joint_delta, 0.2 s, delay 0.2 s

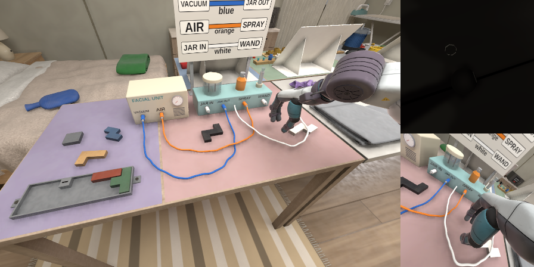R joints 146 92 -110 131 -119 64 -131, 606 -434 865, 2 -1 -100, 100 -8 2, 39, tips 21 28 153, 30 87 155, 6 88 154. L joints 102 58 -37 63 103 -108 -77, 760 560 932, 0 -3 -100, -9 100 -3, 66, tips 21 -15 153, 30 -101 155, 5 -102 155. Torso joints 281. Camera 257 -24 1235, 70 -21 -69, -29 -96 0

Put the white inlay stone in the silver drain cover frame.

R514566497417668413166500t500500500i500500500m500500500 L502500500499499499500499t500500500i500500500m500500500 T499
